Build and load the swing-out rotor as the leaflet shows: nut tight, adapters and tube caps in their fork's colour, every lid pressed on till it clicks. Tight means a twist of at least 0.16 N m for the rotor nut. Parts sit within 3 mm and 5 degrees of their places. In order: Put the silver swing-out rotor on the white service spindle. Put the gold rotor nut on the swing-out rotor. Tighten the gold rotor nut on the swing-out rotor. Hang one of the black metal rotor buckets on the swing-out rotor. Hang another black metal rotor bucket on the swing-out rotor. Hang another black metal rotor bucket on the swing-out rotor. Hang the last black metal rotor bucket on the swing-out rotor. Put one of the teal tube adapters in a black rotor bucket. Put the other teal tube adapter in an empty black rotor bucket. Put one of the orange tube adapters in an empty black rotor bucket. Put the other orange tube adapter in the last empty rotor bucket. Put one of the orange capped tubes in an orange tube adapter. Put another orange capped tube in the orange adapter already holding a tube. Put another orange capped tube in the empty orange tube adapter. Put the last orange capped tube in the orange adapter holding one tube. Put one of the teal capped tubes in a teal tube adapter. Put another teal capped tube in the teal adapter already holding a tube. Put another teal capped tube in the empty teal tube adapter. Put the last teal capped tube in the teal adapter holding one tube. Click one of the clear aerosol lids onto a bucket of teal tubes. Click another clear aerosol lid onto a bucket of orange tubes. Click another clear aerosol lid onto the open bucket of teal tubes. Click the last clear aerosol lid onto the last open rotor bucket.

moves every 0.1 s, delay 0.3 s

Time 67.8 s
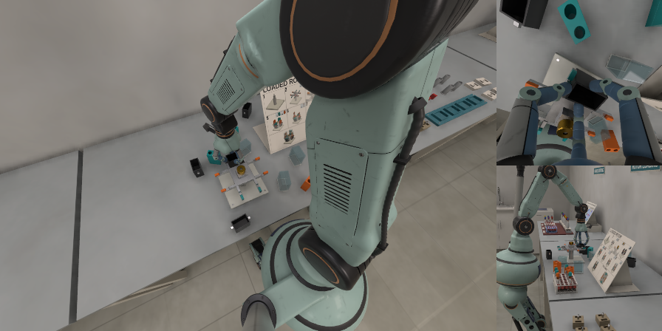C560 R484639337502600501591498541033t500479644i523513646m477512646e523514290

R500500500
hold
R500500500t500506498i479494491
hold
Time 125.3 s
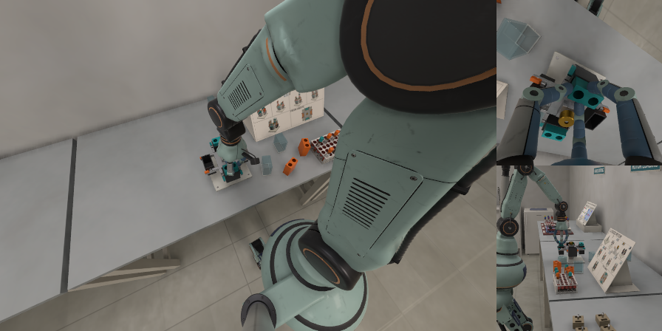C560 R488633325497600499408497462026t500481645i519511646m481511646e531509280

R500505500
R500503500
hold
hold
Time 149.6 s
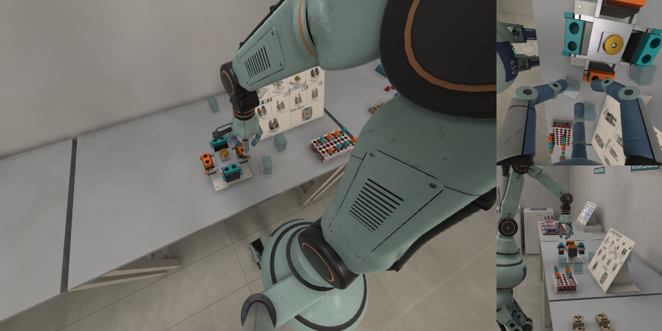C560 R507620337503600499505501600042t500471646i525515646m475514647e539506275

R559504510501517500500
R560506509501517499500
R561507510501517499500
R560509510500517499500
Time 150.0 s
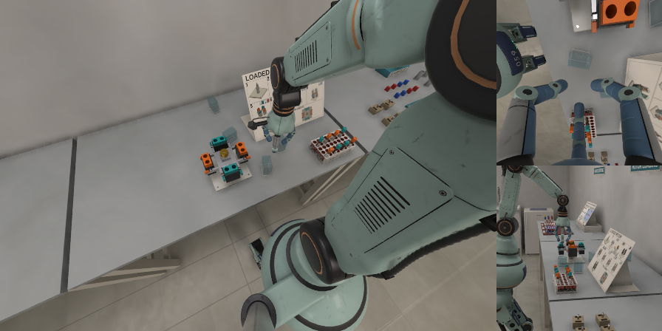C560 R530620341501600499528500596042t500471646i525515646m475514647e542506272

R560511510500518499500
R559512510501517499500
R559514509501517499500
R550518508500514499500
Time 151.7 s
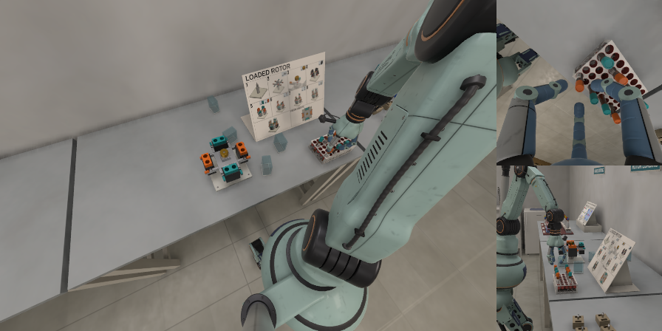C560 R589638349500600500576500564038t500473646i524514646m476513647e558514296

R500507500t500507498i491495497m509495496
Rt500502499i497498499m504498498
Rt500507497i492495496m509495496
Rt500498502i503502502m496502503
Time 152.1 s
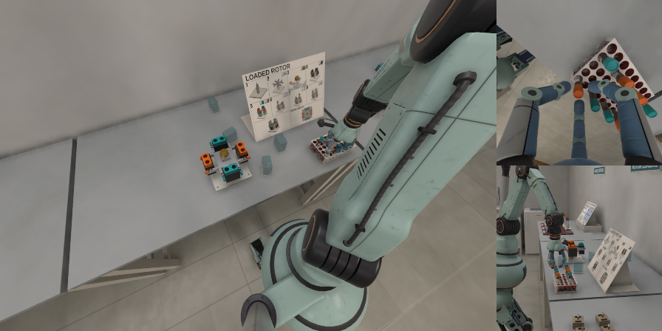C560 R589642349500600501576499564029t500477646i520512646m481511646e559515299

Rt500497502m495503503
hold
Ri502501501
Rt500505500i496498500m504497500
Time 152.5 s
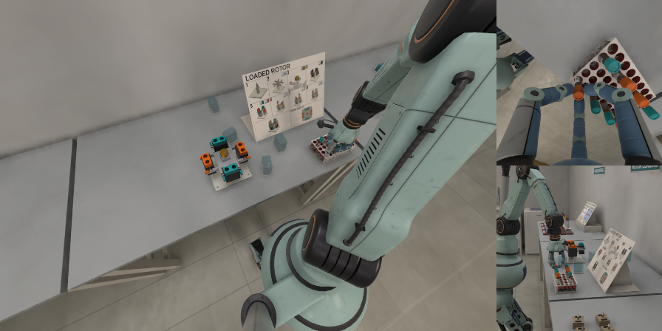C560 R589643349500600501576499564020t500481646i516509645m486508645e559515299

Rm504497500
Rt500505500i496497500m505497500
Rt500505500i496497500m505497500
Rt500505500i496497500
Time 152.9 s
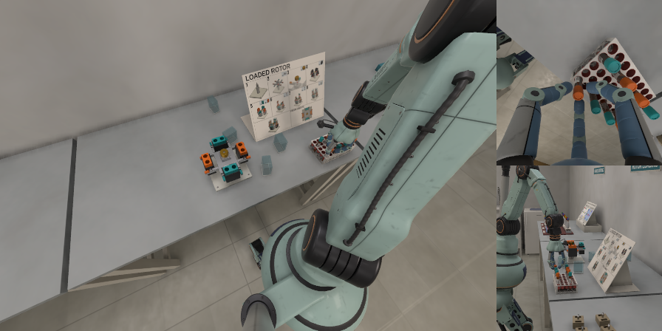C560 R589643349500600501576499564020t500482647i516510647m484509647e559515299

Rt500502499i497498498m504498498
Rt500506497i491495495m509495495
Rt500511494i486492491m515492491
R500498500t500512494i485492491m515491491
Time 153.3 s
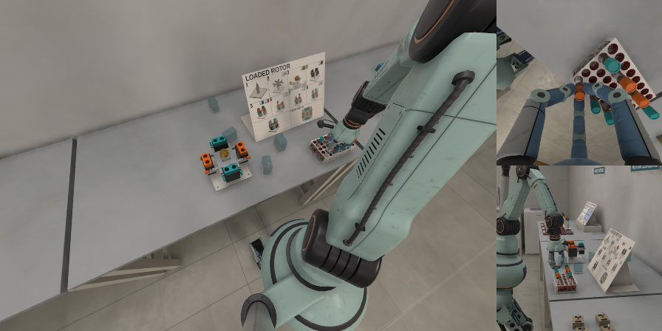C560 R589643349500600501576499564013t500486647i513508647m487507647e559515299

R500488500i485492491m515492491
R499475500t500511494
R494462499500497501500
R486454498499493503500
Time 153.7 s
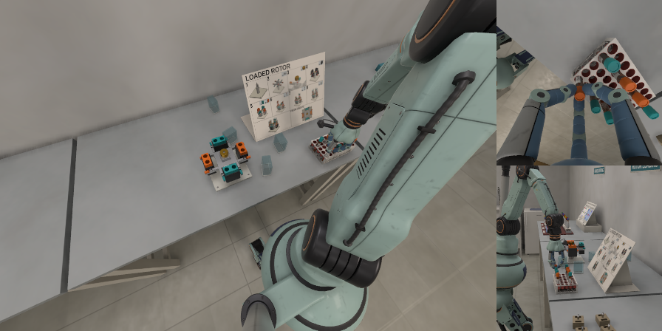C560 R589641349500600500576500564010t500487646i512507646m489506646e558514298

R473454496499490503500
R459459495499487502500
R448468494499486500500
R442477494499486499500
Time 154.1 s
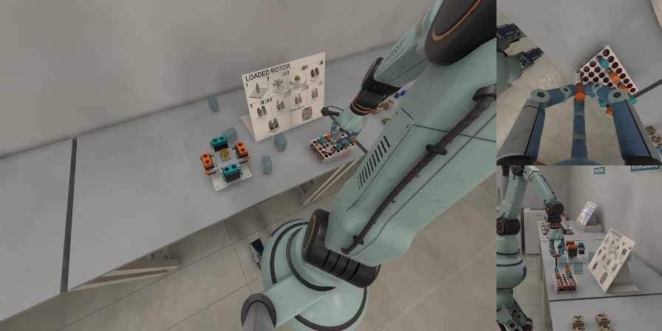C560 R583622348498600500570501571010t500487646i513507646m489506646e551509285

R439484495499487499500
R439487496499487499500
R439489497499487500500
R437490497500487501500
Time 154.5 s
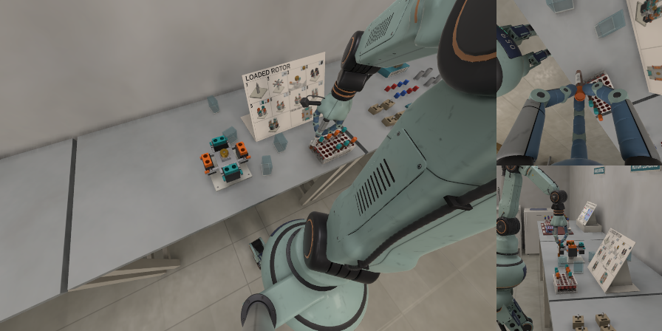C560 R558611346500600499554501584010t500487646i513507646m489506646e544506272

R436492498500487501500
R437493498500487501500
R436495498500487501500
R438497498500488502500
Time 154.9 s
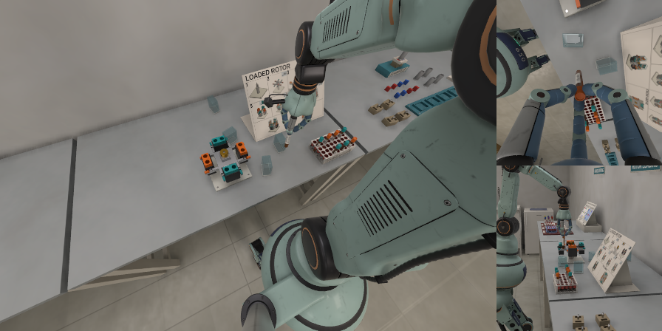C560 R535607345502600499539500592010t500487646i513507646m489506646e543505269

R444502499500489502500
R452508499500490502500
R468513499500493502500
R483514500500496501500
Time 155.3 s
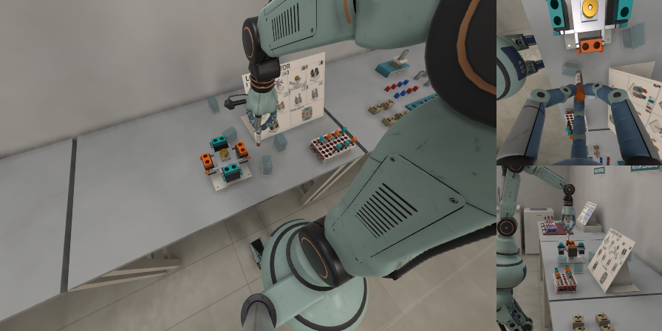C560 R505605345502600500520500598010t500487646i513507646m489506646e539506274

R493510500
hold
hold
hold
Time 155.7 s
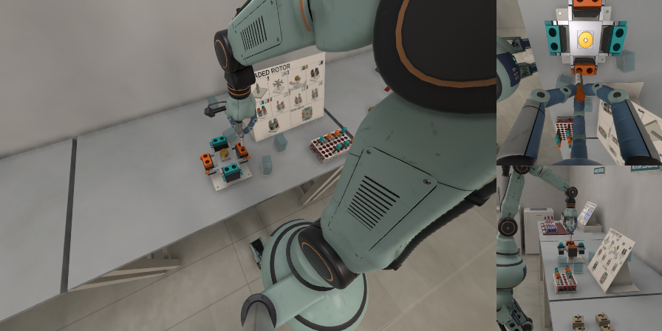C560 R496610345501600500513500599010t500487646i513507646m489506646e536508278

R499500500
hold
hold
hold
R501501500
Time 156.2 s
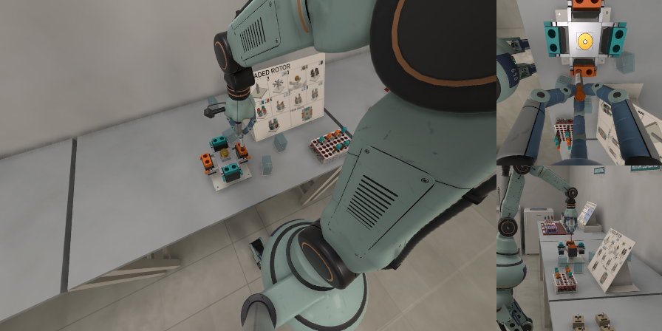C560 R496610345500600500513500599010t500487646i513507646m489506646e536508278

R501502500
R501503500
R501505500
R500506500501500500500
R500506500
R500505500
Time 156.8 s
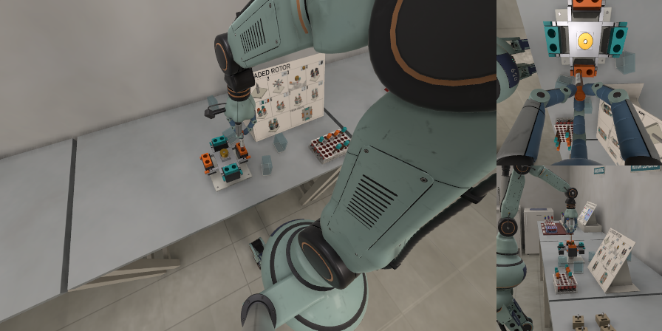C560 R496611345500600500513500599010t500487646i513507646m489506646e535508279

R500505500
R500505500
R500506499500500501500
R500506499
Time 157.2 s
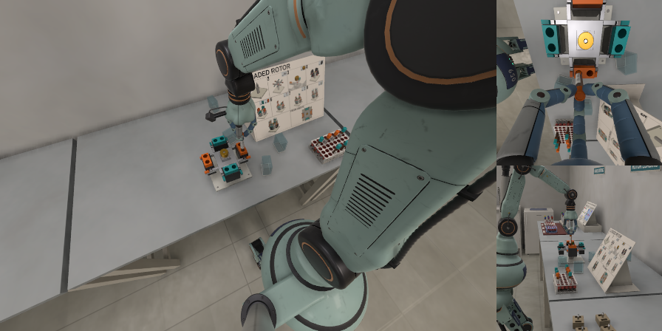C560 R496614345500600500513500599010t500487646i513507646m489506646e535508280

R501505500501500500500
R500505500
R500506500
R500506500
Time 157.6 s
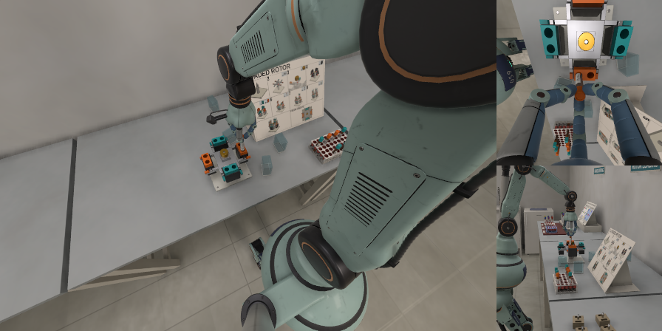C560 R496616344500600501513499599010t500487646i513507646m489506646e535508280

R500506500
R500505499
R500505499
R500506500
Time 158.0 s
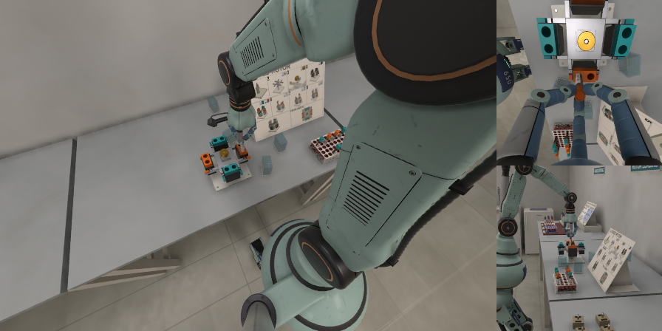C560 R496619344500600501513499599010t500487646i513507646m489506646e534509281

R500506500501500501500
R500505500
R501505499
R501506500
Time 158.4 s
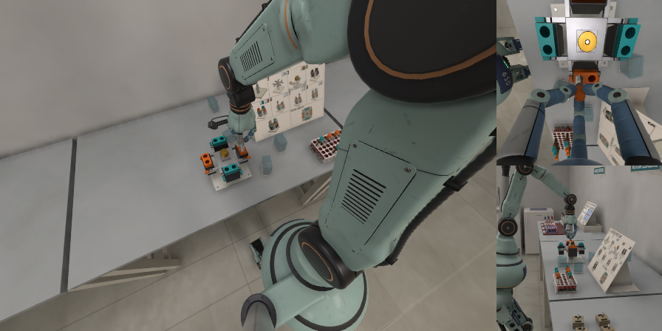C560 R496621344500600501513499599010t500487646i513507646m489506646e533509282

R500506500
R500506500
R500505500
R500504500
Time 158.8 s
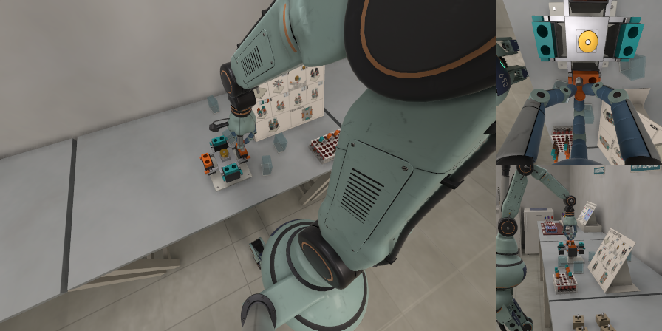C560 R496624344499600502513498599010t500487646i513507646m489506646e533509283

hold
R500500500
hold
hold
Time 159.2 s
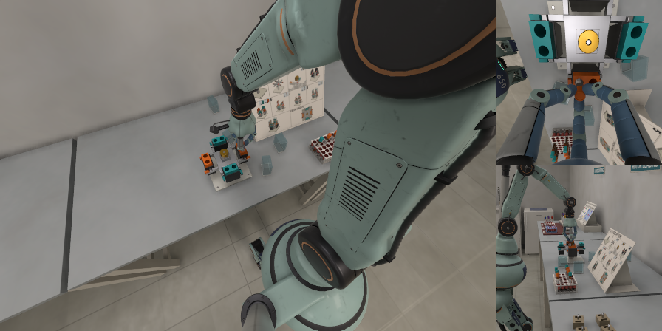C560 R496625344499600502513498599010t500487646i512507646m489506646e532509284

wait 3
R500499500t501509495i487492492m512494493
Rt500504498i494497497m505497497
R500498500t500499500i500501500m499500500
R500497500t500497500i502502500m498501500
R500496500t500496500i504502500m496502500
R500494500t500493500i506503500m493504500
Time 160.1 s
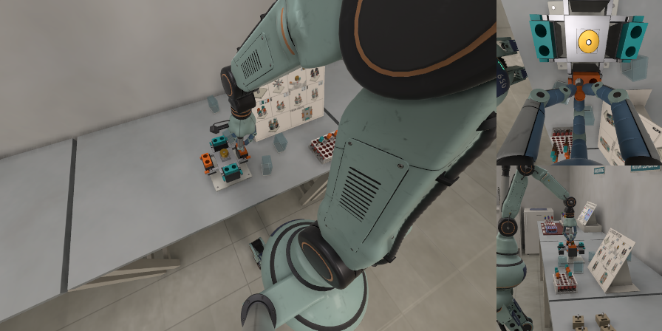C560 R496625344499600502513498599011t500487646i513507646m489506646e533509283

R500485500i504502500
R504477501
R520477505500502500500t500499501i501501501
R537481510499505500500
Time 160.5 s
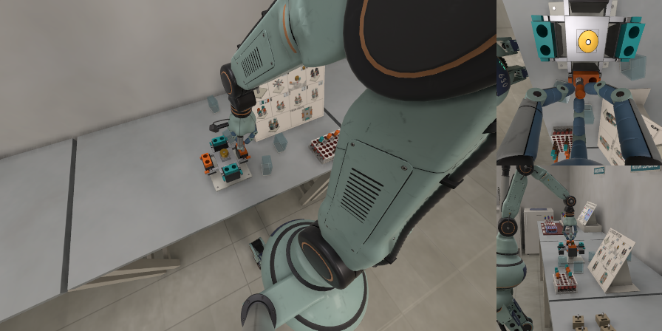C560 R496622344499600502513498599023t500480646i518510646m484509646e534509281

R549490514499506500500
R555499516499507500500
R559504516499507499500
R558507516499507499500
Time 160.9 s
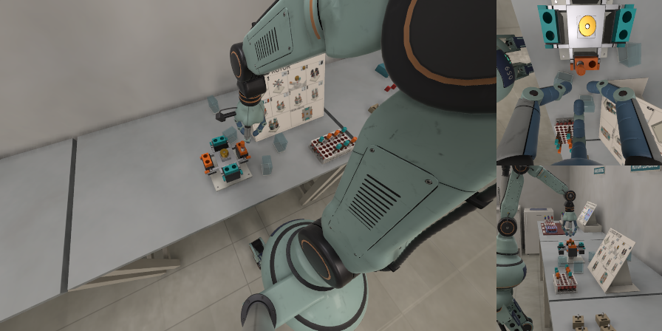C560 R505614346499600502516499599028t500478647i519511647m481511646e538507277

R558508516499507499500
R559508516500508498500
R558510515503509498500
R557512515505510498500
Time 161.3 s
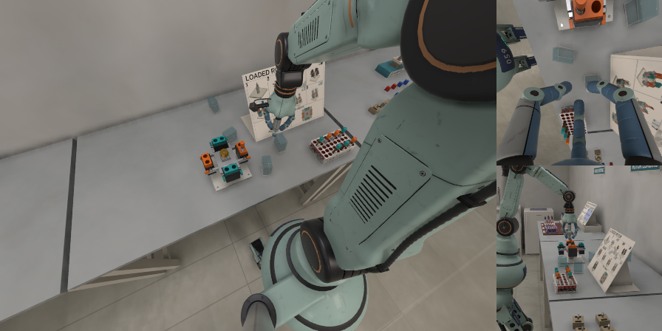C560 R533615354498600500528501596028t500478647i519511647m481511646e542507280

R557514514503510499500
R557516515501510499500
R556518516499509499500
R554520514498509499500
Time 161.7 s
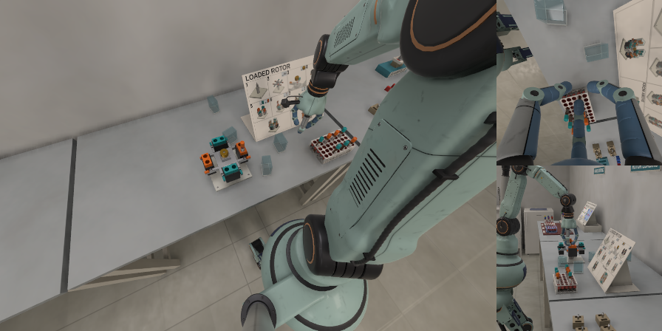C560 R559619360499600504541497591028t500478647i519511647m481511646e547509287

R547523512498508499500
R538524510498506499500
R524522506499504499500
R512518503
